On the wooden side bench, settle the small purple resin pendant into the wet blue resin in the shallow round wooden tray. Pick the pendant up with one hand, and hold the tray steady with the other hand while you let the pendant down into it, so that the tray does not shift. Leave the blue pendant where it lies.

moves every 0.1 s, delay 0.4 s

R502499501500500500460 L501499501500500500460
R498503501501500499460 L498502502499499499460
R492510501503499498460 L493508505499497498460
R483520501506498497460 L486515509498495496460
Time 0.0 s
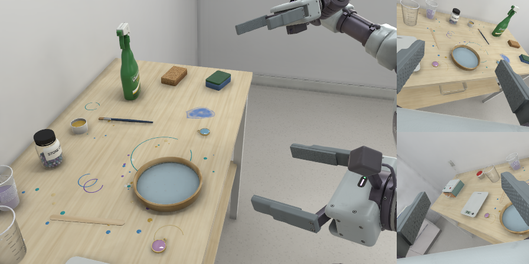C538 R528574437415507447454541579104e594592529 L526593342427530561561487578104e632588269

R475529501508498496460 L479522513497493495460
R469535501509498495460 L474527515496492494468
R467539502509497494460 L472531518495491493500
R471535502508497495462 L476527516496492494500
R480526502506498497500 L483519511497494496500
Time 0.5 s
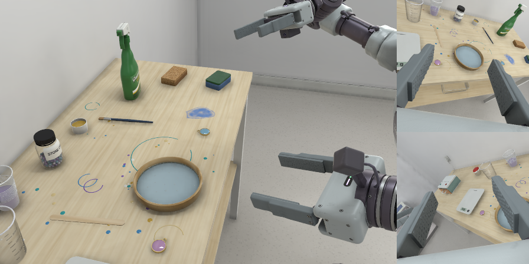C538 R524579437417513446454538581074e593595529 L522597344426534557556486581073e627587268

R487517501505499498500 L490513507498495497500e467506504
R491513500504499498500 L493511504499496498500e484487507
R490514501504499498500 L493511505498496498500e491472508
R488516501504499498500 L491512507498496497500e490464512
R480524502506499497500 L485519511497495496500e484445523
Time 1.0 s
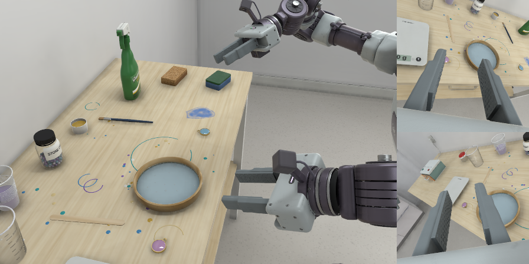C538 R509596437420527446453530583029e587604525 L509610351423545546545486588045e600590269

R472533502508498495500 L478527514497493494500e472436536
R467540502509497494500 L474532517496492493500
R466543502510497494500 L473535519496491493500
R467544502511497495500 L474537518496491493500
R469544501511497495500 L475538516496490493500
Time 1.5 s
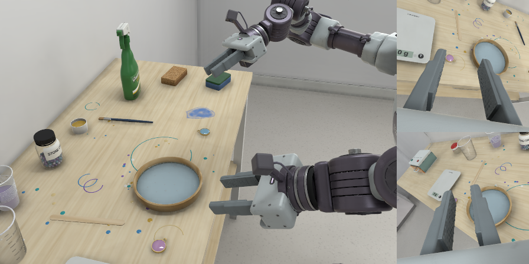C538 R501606437423535447453525585022e584607523 L503617354422551537536488592045e593576274

R470546500511498494500 L477539515496490493500e446497552
R470546500510498494500 L478538515495491493500e448515542
R471547499511497494500 L479541513496491492500e450527536
R473548499511497494500 L480542511496490492500e454532535
R478545498510498495500 L484541508496490493500e462529534
